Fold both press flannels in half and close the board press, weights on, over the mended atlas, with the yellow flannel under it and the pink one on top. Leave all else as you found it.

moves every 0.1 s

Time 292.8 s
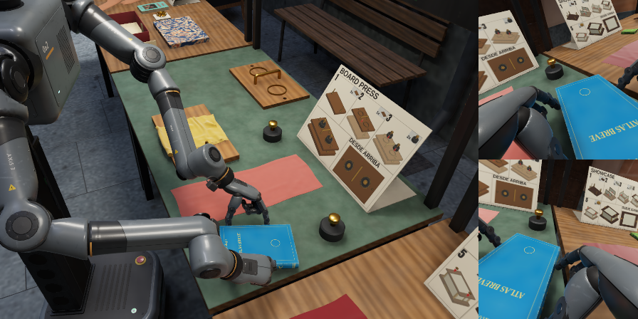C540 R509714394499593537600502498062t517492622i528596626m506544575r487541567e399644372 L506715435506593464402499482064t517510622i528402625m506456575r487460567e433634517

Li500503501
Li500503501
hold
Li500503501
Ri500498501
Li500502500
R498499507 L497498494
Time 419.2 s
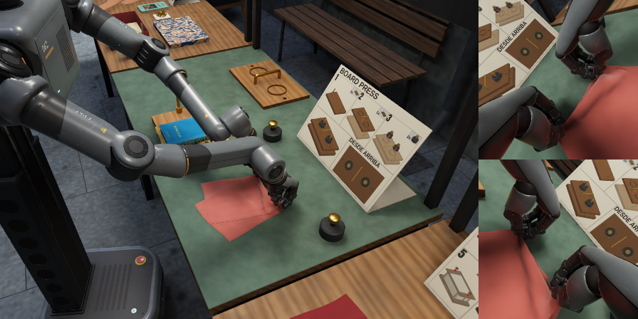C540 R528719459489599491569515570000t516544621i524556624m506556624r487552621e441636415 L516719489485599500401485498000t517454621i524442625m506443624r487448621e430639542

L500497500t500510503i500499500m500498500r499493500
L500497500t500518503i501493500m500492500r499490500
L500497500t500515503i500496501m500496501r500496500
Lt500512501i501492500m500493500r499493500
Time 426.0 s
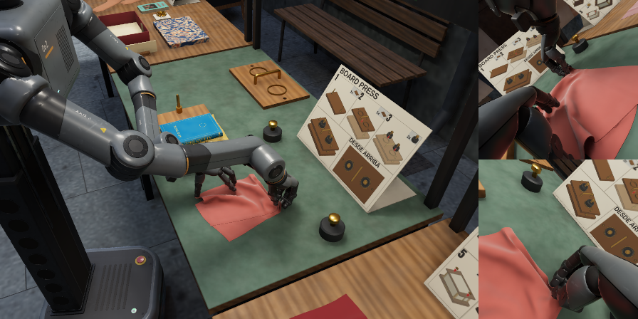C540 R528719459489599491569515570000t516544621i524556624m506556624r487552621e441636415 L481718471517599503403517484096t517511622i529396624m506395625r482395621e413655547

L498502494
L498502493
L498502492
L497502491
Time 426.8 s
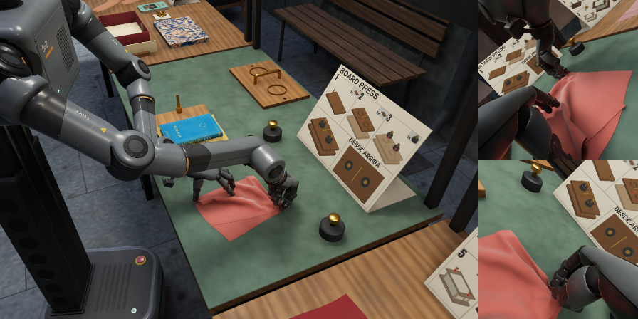C540 R528719459489599491569515570000t516544621i524556624m506556624r487552621e441636415 L480718466517599503403517484096t515511623i529396624m506395625r482395621e413655542

L498501491
L499501492
L499501493
L499501494
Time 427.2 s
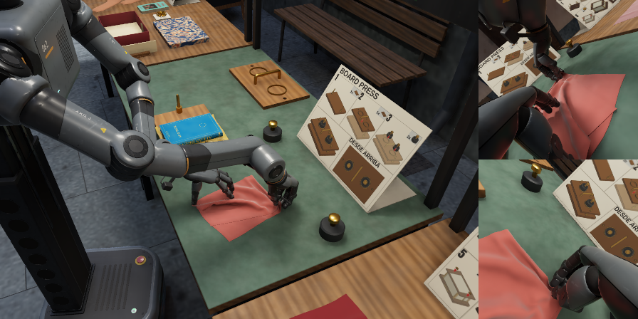C540 R528719459489599491569515570000t516544621i524556624m506556624r487552621e441636415 L479718463517599503403517484096t517511622i529396624m506395625r482395621e413656539

L499501496
L500501497
hold
hold
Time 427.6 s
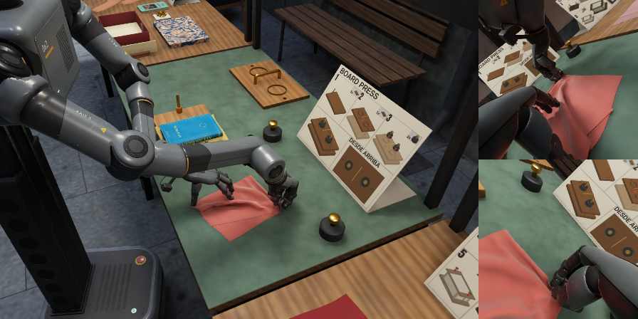C540 R528719459489599491569515570000t516544621i524556624m506556624r487552621e441636415 L479718462517599503403517484096t518511622i529396624m506395625r482395621e413656538

hold
L500499500500500500500
L500498499t502500500
L500494499500500499500
L501489500t498499500i500503501m500502500r500503500
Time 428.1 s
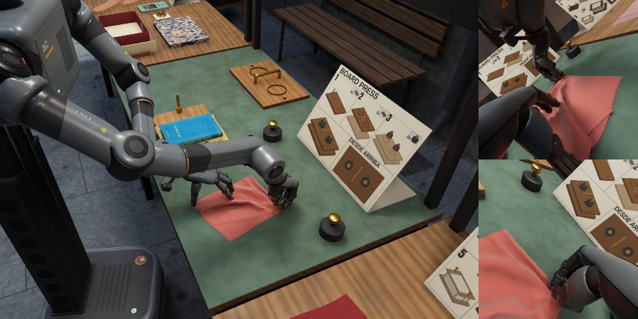C540 R528719459489599491569515570000t516544621i524556624m506556624r487552621e441636415 L479717461517599503403517485096t520511623i529396624m506395625r482395621e413656539

L504487505500500500500t497497501m500503500
L508488509500499502500t497493501i500504501m500502500r500503500
L513490512499499503500i500505500m500504500r501505500
L516492514499500503500t500493501i499506500m500507500r501506500
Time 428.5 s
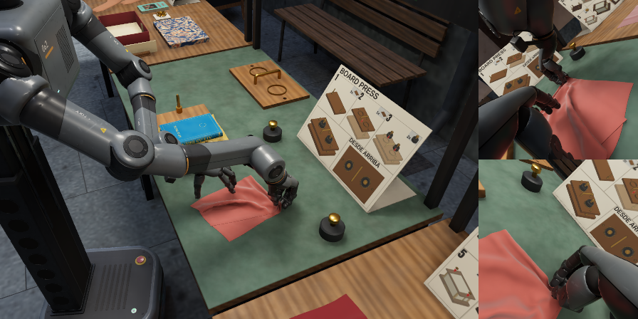C540 R528719459489599491569515570000t516544621i524556624m506556624r487552621e441636415 L482712464515599503402515484089t517505624i528401625m506398625r483399621e414655542

L518495515499500503500t500495500i500503499m500504500r501506500
L518496516499499504500t500493500i500505500m500506500r501506500
L519497516499499504500t500497500m500505500r501506500e508492507
L519498515500500504500t500495500i499507500m500507500r501508500e509492506
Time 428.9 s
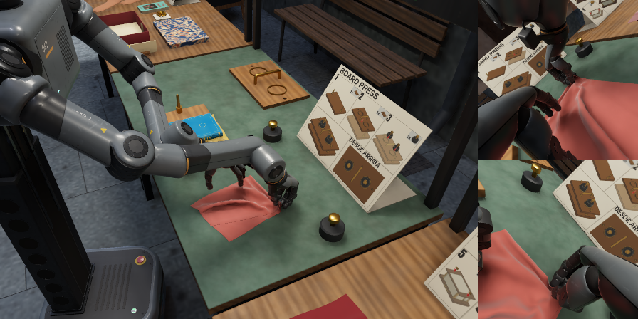C540 R528719459489599491569515570000t516544621i524556624m506556624r487552621e441636415 L489710470510600501402510483077t517499624i528406625m506404625r483406621e417652545

L520499514500500503500i499510500m500510500e508493504
L520500514499499503500t500492500i499510500m500512500r501507500e507494503
L520500513499499503500t500490500i499509500m500511500r501505500
L520501513499499504500t500490500m500506500r501507500
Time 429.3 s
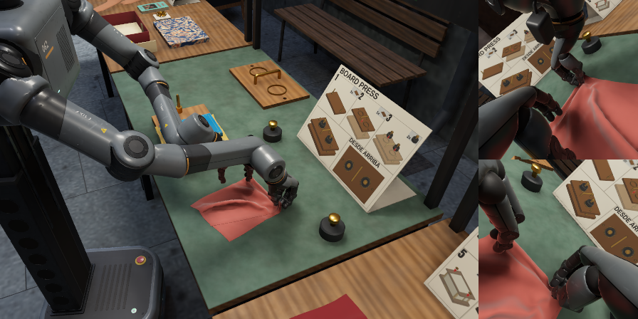C540 R528719459489599491569515570000t516544621i524556624m506556624r487552621e441636415 L498710477504600501402504482057t517491624i527418625m506418625r484415621e420649546

L520502512499499504500t500491500i500505500m500505500
L520502512499498503500t500491500i500505500m500505500r501507500
L520504511500498503500t500492500i499505500m500506500
L519506511500499503500t500497500i499506500m500506500r500505500
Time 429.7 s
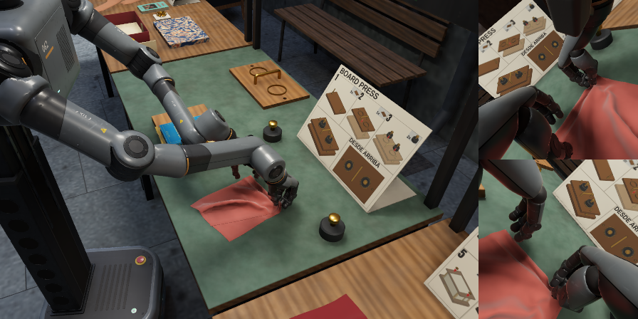C540 R528719459489599491569515570000t516544621i524556624m506556624r487552621e441636415 L507711482498600500402498480040t517480624i526424625m506425625r485423621e423647544

L516509509t500497500i499506500m500505500r500505500
L512512507t500497499i500503499m500501499r501506500
L507512503500499500500t501488498i499507499m500503499
L503511502t500498500i500502500m500501500
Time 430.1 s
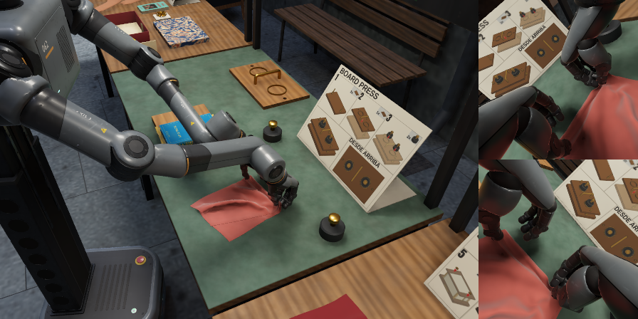C540 R528719459489599491569515570000t516544621i524556624m506556624r487552621e441636415 L512716485496600499402496479029t517475623i526430624m506429624r485429621e425646541

L500508500t500494499i500505500m500503500
L500506500t499505501i500497501m500500501
Li500497500
Lm500499500
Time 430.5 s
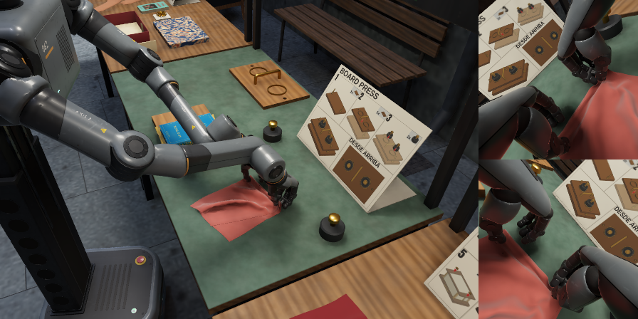C540 R528719459489599491569515570000t516544621i524556624m506556624r487552621e441636415 L513719485496600500402496479028t517475624i526431625m506430625r485430621e425646540

Lt500502500
hold
hold
L500502500
L500504500
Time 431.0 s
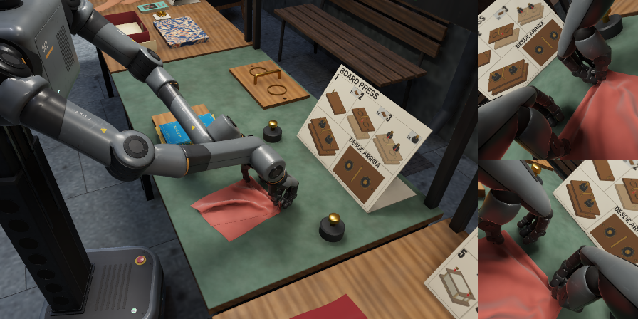C540 R528719459489599491569515570000t516544621i524556624m506556624r487552621e441636415 L513719485497600499402497479030t517477624i526430625m506430624r485430621e425646539

L499504500
L499504500
hold
L499502500
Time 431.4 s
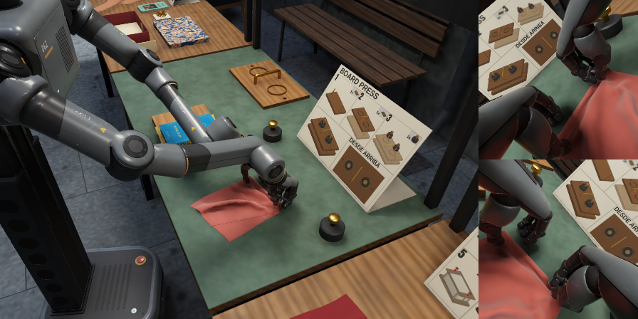C540 R527718459489599491569515570000t516544621i524556624m506556624r487552621e441636415 L513720485497600499402497479031t517477624i526430624m506430624r485430621e424646539

hold
Lt500498500i500502500m500502500r500501500
L499502500500501501500t500496500m500501500r500505500
L498501500t501490498i500505499m500502499
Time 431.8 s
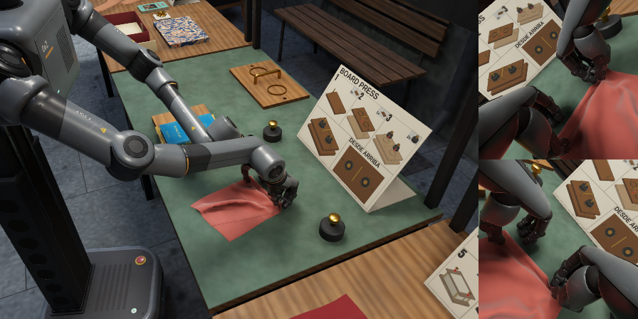C540 R528719459489599491569515570000t516544621i524556624m506556624r487552621e441636415 L513720485497600499402497480028t517474623i526430625m506431624r486433621e424646539

L498501499500500502500t502482496i499510498m500505499r500505500
L498501500t502482495i499511498m500505499
L498501500t502479492i499513496m500508498r500502500
L498500500t501487495i499509497r500503500
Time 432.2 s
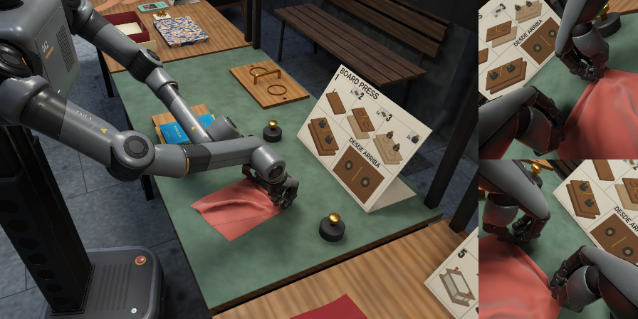C540 R528719459489599491569515570000t516544621i524556624m506556624r487552621e441636415 L512720485495600499402495479000t519453617i525443622m506438623r486436621e424646539

L498500499499500501500t500496499i500504499m500504499r500504500
Lt500497500i500504500m500503500r500504500
L499501500i500505499r500503500
L498501500t501494498i499507498m500503500r500503500
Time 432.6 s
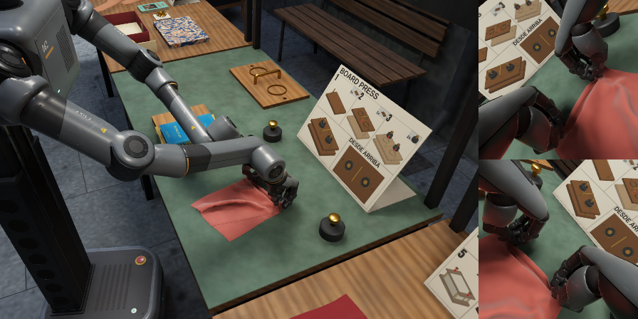C540 R528719459489599491569515570000t516544621i524556624m506556624r487552621e441636415 L511720485494600498402494479000t518452618i524443623m506442622r486440621e424647539

L498502500500500501500m500503500r500503500
L498502500t501494498i499508498m500503500r500503500
L497501499t501494498m500503500
L497502499500500501500t502490496i499510497m500504499r500502500
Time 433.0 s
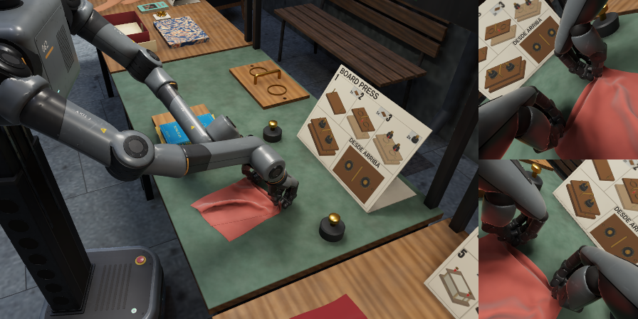C540 R528719459489599491569515570000t516544621i524556624m506556624r487552621e441636415 L511720485494600498402494479000t518451618i524443623m506444623r487444621e424647540

L497502500t502488495i499512496m500505499r500502500
L497502500t503485492i499514494m500506497r500502500
L497502500500500501500t503482490i499517493m500507497r500502500
L497501500t503482490i499518493r500502500
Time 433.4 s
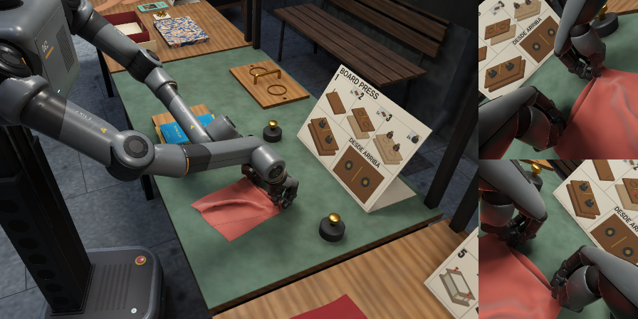C540 R528719459489599491569515570000t516544621i524556624m506556624r487552621e441636415 L510720484493600498402493479000t517449618i524443624m506446622r487446621e424647540

hold
Lt504482490i499518492m500506498
Lm500506498r500501500
L500500500500500500500t500512506i500501501m500498503r500502500
Lt500509506i500503501m500501502r500505500
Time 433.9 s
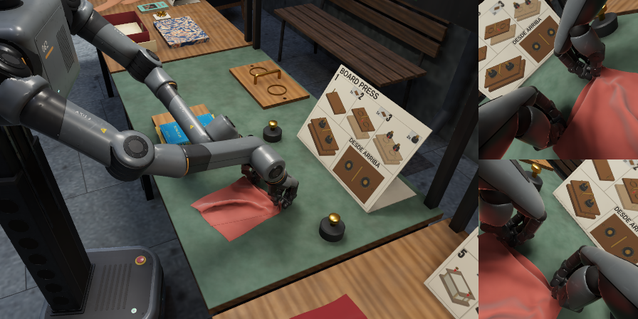C540 R528719459489599491569515570000t516544621i524556624m506556624r487552621e441636415 L510720484493600498402493479000t517451620i524443625m506447624r487448621e424647540

Lt500507505i500504501m500502502
Lt500503502i499507499m500504500
Lt500500501i499508498m500505499
Lt501490496i499512495m500505497
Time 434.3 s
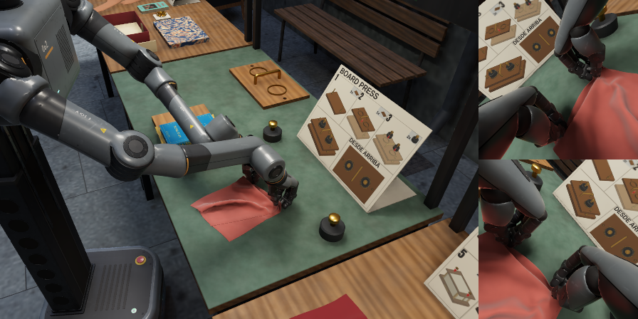C540 R528719459489599491569515570000t516544621i524556624m506556624r487552621e441636415 L510719484493600498402493479000t517454623i524445626m506450625r487452621e424647540

L500501500t503477489i498519492m500508495
L500500500t505468481i498525488m500511493
L501497500t505470483
L502495501m500511494
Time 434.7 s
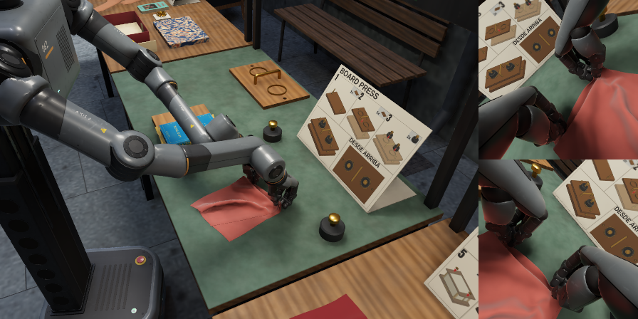C540 R528719459489599491569515570000t516544621i524556624m506556624r487552621e441636415 L510719484493600498402493479000t516451621i524446626m506450625r487452621e424647540

L502493501501500499500
L502492500i498523489
L501492499501500498500t505477488i498521491m500509495r500499500
L500492498501500498500t503490496i499513495m500505497r500498500
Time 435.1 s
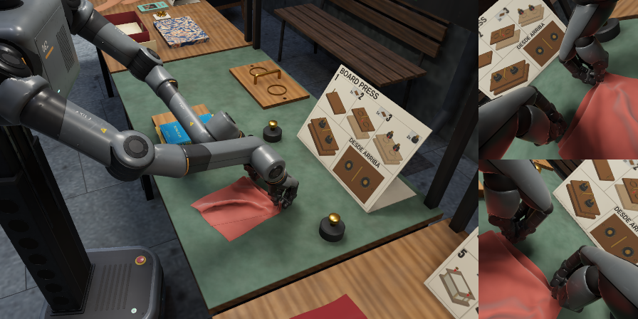C540 R528719459489599491569515570000t516544621i524556624m506556624r487552621e441636415 L511716484495600499402495479000t516451622i524445626m506450625r487452621e424646541

L496495497501500498500t501509501i500497500m500495500r499492500
L494498496t500513502i500498499m500494501r500495500
L493501497500500499500t500511502m500494500r499493500
L493503497500500499500i500499499m500497500r500497500
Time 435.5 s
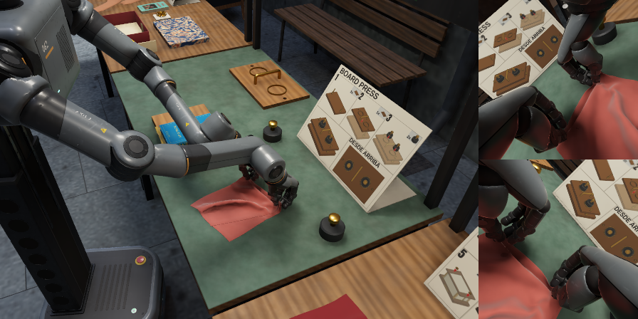C540 R528719459489599491569515570000t516544621i524556624m506556624r487552621e441636415 L508715483497600500402497479002t517462623i524444625m506444625r487445621e423647542

L495507498t500506500i500496499m500495499r499494500
L498508498t500510500i501491500m500491500r499491500
L500508499t500514500i501486500m500487500r499486500
L501507500500500499500t500512500m500489500r499490500
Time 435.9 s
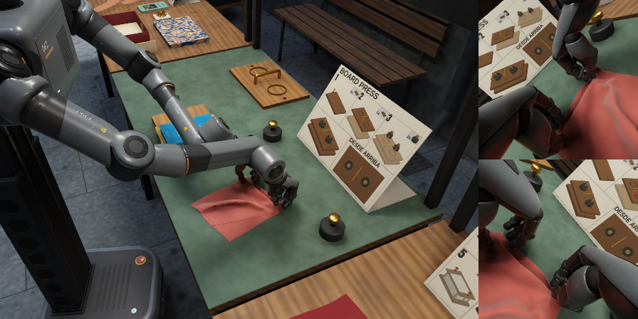C540 R528719459489599491569515570000t516544621i524556624m506556624r487552621e441636415 L508718482498600500402498479024t517473624i525433625m506433625r486433621e422648541

L501505500r499493500
L500504501i500498500
hold
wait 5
L500501501
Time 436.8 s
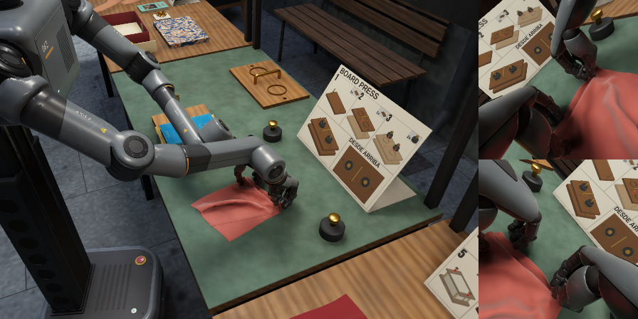C540 R528719459489599491569515570000t516544621i524556624m506556624r487552621e441636415 L508719483498600500402498479032t517478623i526429625m506429624r485429621e422649540

hold
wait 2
L500501501501500499500
L500502501501500497500
L499502500
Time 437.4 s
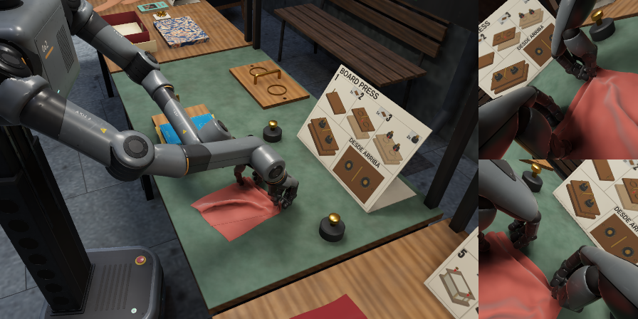C540 R528719459489599491569515570000t516544621i524556624m506556624r487552621e441636415 L508719483500600501402501479033t517478624i526429625m506429624r485429621e422649540

L499502500500500498500
hold
hold
Lt500499500
Lr500503500
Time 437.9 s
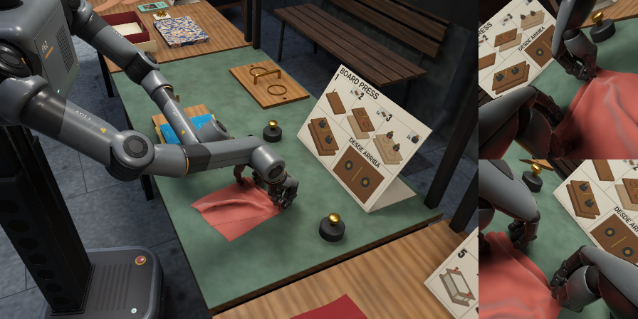C540 R527719459489599491569515570000t516544621i524556624m506556624r487552621e441636415 L508719483502600501402502479033t517478623i526429625m506429624r485429621e421649541

L499502500t500493499i500504499m500502499r501506500
Lt501485497i499508498m500504499
L499501500t502475493i499513497m500507498
L499501500t504468488i499516495m500509497
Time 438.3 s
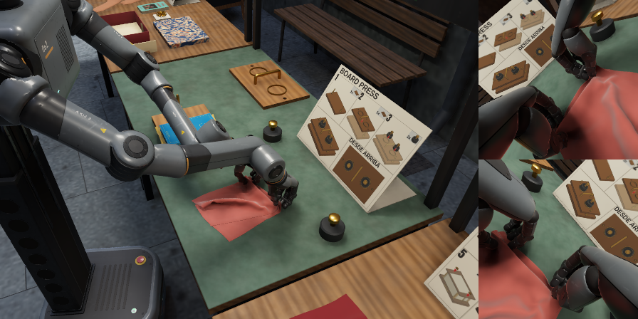C540 R528719459489599491569515570000t516544621i524556624m506556624r487552621e441636415 L507720483502600501402502479007t518460619i525439622m506434623r486435621e421649541

L499501499t503477491i499513496m500508498r500502500
L498501500t501488495i499509497m500506499r500504500
L498501500t501491497i499509498r500505500
Lt501492497m500503500r500505500
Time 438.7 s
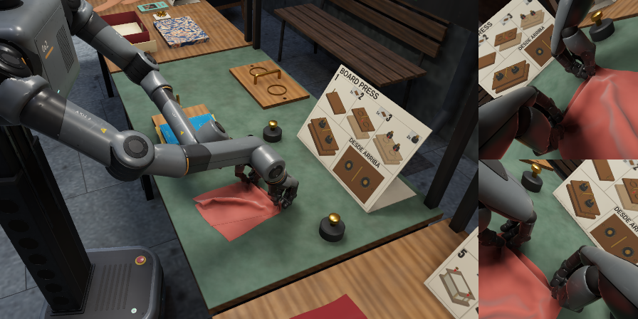C540 R528719459489599491569515570000t516544621i524556624m506556624r487552621e441636415 L507720483502600501402503479000t518453618i525440623m506441622r486439621e421650541

L499502499t501494498r500504500
L498502500t501494498m500503500r500503500
Lt501495498r500502500
L498502500t502489495i499512496m500504499r500502500
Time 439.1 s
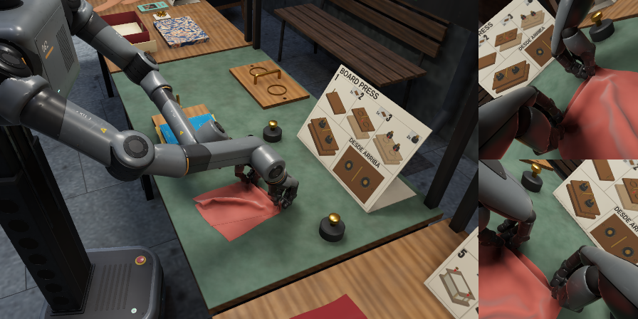C540 R528719459489599491569515570000t516544621i524556624m506556624r487552621e441636415 L507720483503600501402503479000t518454618i525440623m506442622r486442621e420650542

L497502499t502488495i499513496m500504499
Lt503483492i499516494m500506498
L497503500t503481491i499517494m500506498r500502500
L497503500t503480490i499518493m500507498
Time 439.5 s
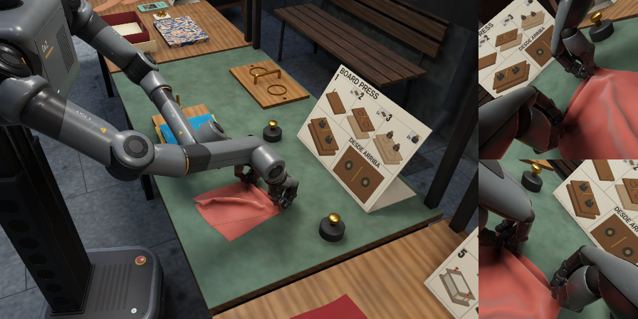C540 R528719459489599491569515570000t516544621i524556624m506556624r487552621e441636415 L506720483503600501402503479000t518453619i525441624m506443623r487444621e420650542

L497502500m500507497r500502500
Lt503480489i498520492m500508497r500502500
Lt504479489m500509497
hold
Lr500501500
L498503500t504478488i498521491m500509496r500502500
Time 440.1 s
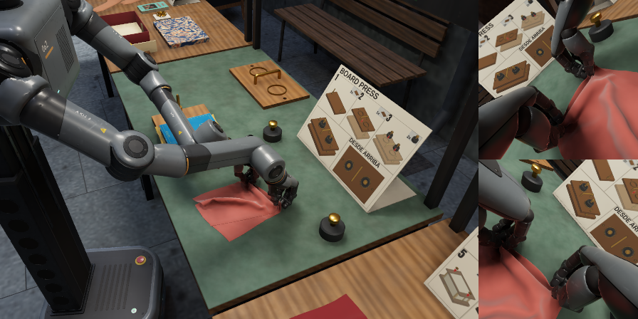C540 R527719459489599491569515570000t516544621i524556624m506556624r487552621e441636415 L506720483503600501402503479000t517453620i525441624m506443624r487447621e420650542

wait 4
Lt504478488
Lm500510496
hold
Lt504479489i498520492m500509496
L499501501t502490495i499513495m500505497r500497500
L499500501t500507502i500502499m500498500r499492500
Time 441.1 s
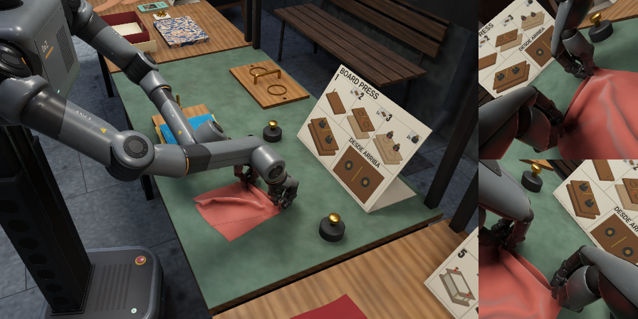C540 R528719459489599491569515570000t516544621i524556624m506556624r487552621e441636415 L506719482503600501402503479000t517453620i525441625m506443624r487447621e420650542

L499499501t500518504i501494500m500492501r499489500
L499498500t500516504i500497500m500495501r499493500
L500497500t500518502i501491500m500491500r499491500
L500497500t500506501i500497500m500498500r500497500
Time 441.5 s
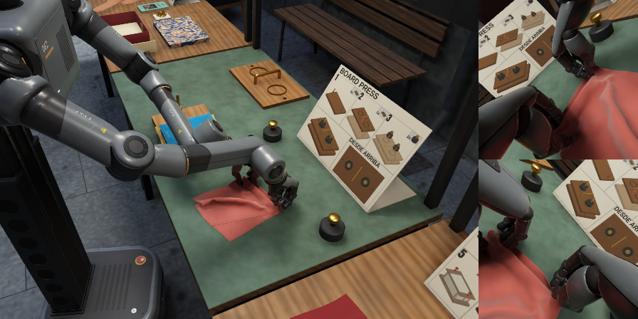C540 R528719459489599491569515570000t516544621i524556624m506556624r487552621e441636415 L505719483502600501402502479020t517472624i525436625m506435625r486436621e420650542

L500497500t500507500i501493500m500493500r499493500
L500497499t500501500i500498500m500497500r500497500
L499496500t500506500i501493500m500492500r499492500
L498494500t500502500i500498500m500498500r500497500
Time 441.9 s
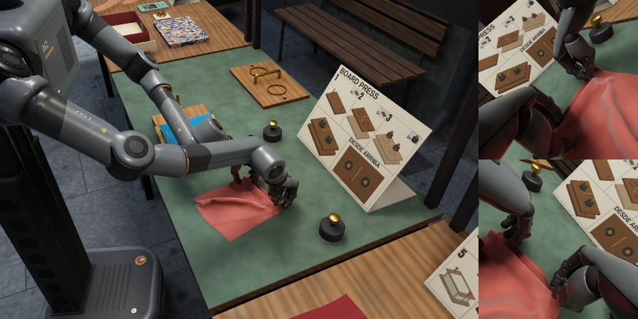C540 R528719459489599491569515570000t516544621i524556624m506556624r487552621e441636415 L505717483502600501402502479030t517476624i526430625m506429625r485429621e420650543

L497491501t500507500i501493500m500493500r499493500
L494487499501500499500t500503500i500498500m500498500r500498500
R499500500 L488486497501501498500t500508500i501493500m500493500r499493500
R499500500500499500500 L483488493501501498500t500503500i500498500m500498500r500498500
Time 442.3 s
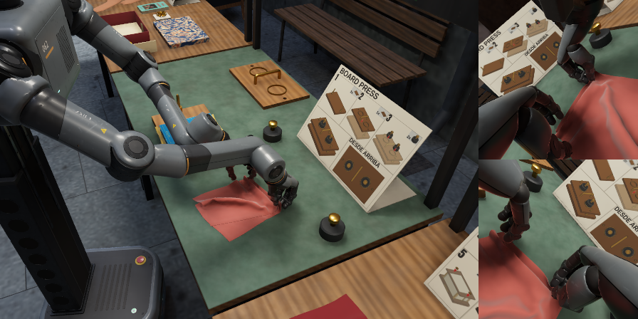C540 R527719459489599491569515571000t516544621i524556624m506556624r487552621e440636414 L502712482504600502402504480042t517482624i526424625m506424625r485424621e419650546

R498499499 L481492490501500498500t500507500i501493500m500493500r499493500
R497499499500499500500 L480495487500500498500t500502500i500498500m500498500r500498500
R497500498500499500500 L480497486500501497500t500507500i501493500m500493500r499493500e495504500
R497499498500498500500 L481497485501501497500t500502500i500498500m500498500r500498500e496503499
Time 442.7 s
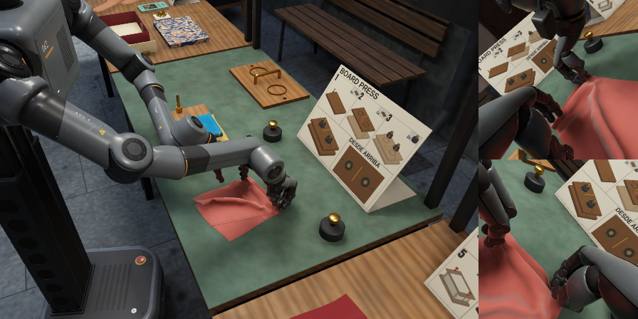C540 R527718458489599490568515572000t516544621i524556624m506556624r487552621e440637413 L494710477508600502402508481050t517486624i527420625m506420625r484419621e416653547

R496499499500498500500 L480498486501501498500t500507500i501493500m500493500r499493500e495505497
R496500499500498500500 L479500486500501498500t500503500i500498500m500498500r500498500e494506496
R496500498500498500500 L479501488501500497500t500508500i501493500m500493500r499493500
R496499498500498500500 L481505490501500497500t500511500i501489500m500489500r499490500
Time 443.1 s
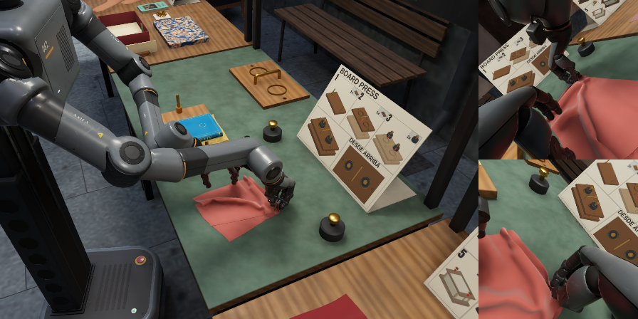C540 R525718458489599490566515574000t516544621i524556624m506556624r487552621e439637411 L485710471512599503403513481065t517494624i527413625m506413625r484412621e413655545

R497499499 L484512492500500498500t500516500i501484500m500484500r499487500
R498499499500499500500 L487517494500500498500t500515499m500485500r499488500
L491516496r499492500
R499500500 L494513498500500499500i500496499r499493500
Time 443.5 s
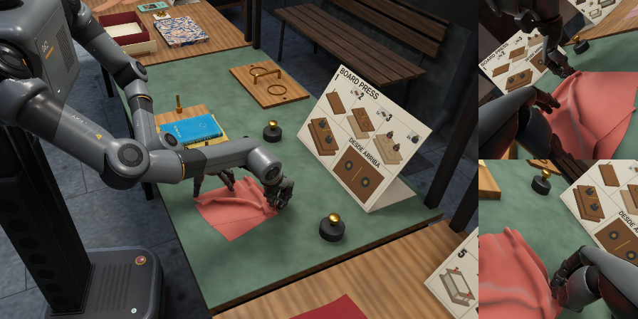C540 R524718457489599490565515575000t516544621i524556624m506556624r487552621e439637409 L480716468515599503403515481096t517510623i529399625m506396625r482398621e410657543

L497508499r500496500
L498505499
hold
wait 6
L501501501
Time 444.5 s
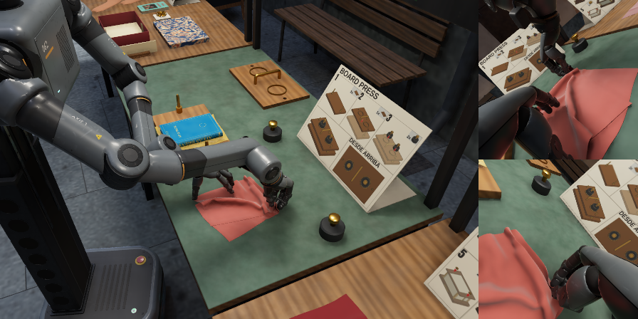C540 R524718457489599490565515575000t516544621i524556624m506556624r487552621e439637409 L479718468515599503403516481096t517511623i529396624m506396625r482395621e409658543

L502502502
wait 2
L500502501
hold
L499501499
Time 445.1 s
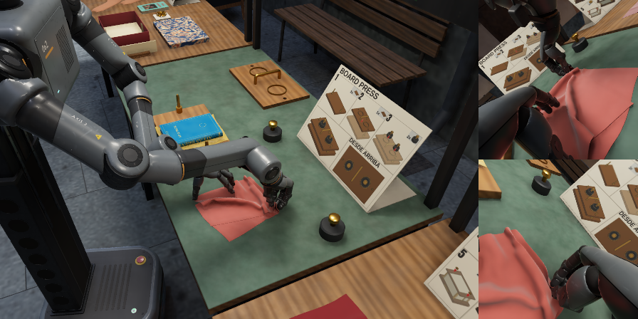C540 R524718457489599490565515575000t516544621i524556624m506556624r487552621e439637409 L480718469515599503403515481096t517512622i529396624m506396625r482395621e409658543

L498501498
L498501497t500498500
L497501495
L496502493
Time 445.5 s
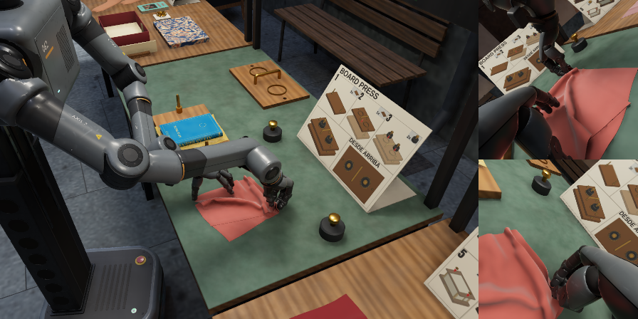C540 R524718457489599490565515575000t516544621i524556624m506556624r487552621e439637409 L479718468515599503403515481096t516510622i529396624m506396625r482395621e409658542

L495501491
L495501490t502501500
L496502489t503502499
L497502490t503503499
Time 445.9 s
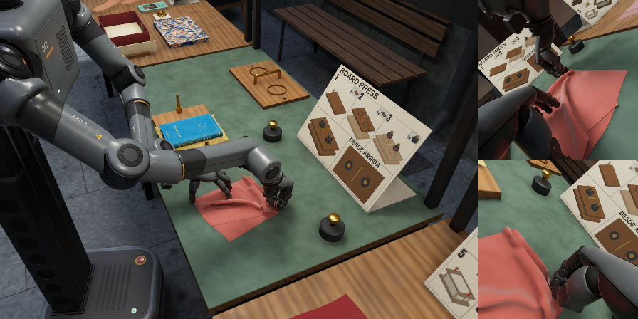C540 R524718457489599490565515575000t516544621i524556624m506556624r487552621e439637409 L477718464515599503403515482096t514509622i529396624m506396625r482395621e409658539

L497502490t504503499
L498501489500500499500t505501500
L498501489t506498501
L498501489t506496501
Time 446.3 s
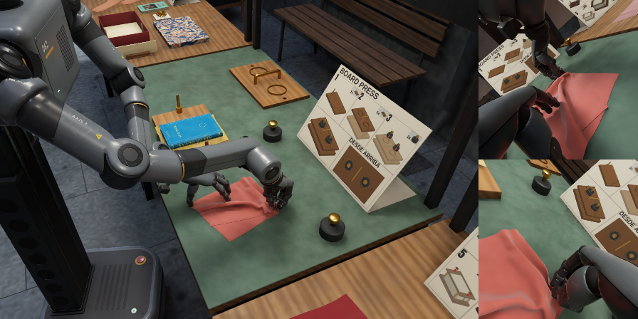C540 R524718457489599490565515575000t516544621i524556624m506556624r487552621e439637409 L477718460515599504403516482096t515510622i529396624m506396625r482395621e409659536

L499501489t506496502
L500501489t506497501
L500501489
L500501489t505499500
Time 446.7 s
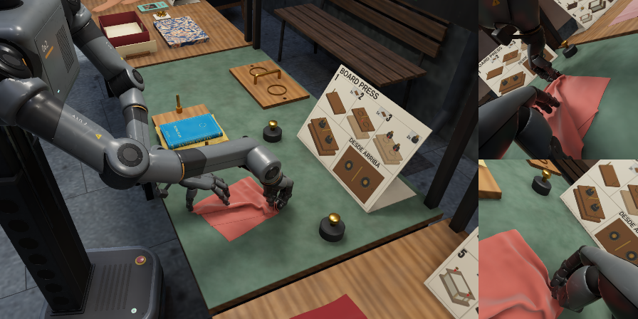C540 R524718457489599490565515575000t516544621i524556624m506556624r487552621e439637409 L476718456515599504403515482095t517507623i529396624m506396625r482395621e409658532

L500501490t505500500
L500501490
L501501491t504500501
L501501492t504499501
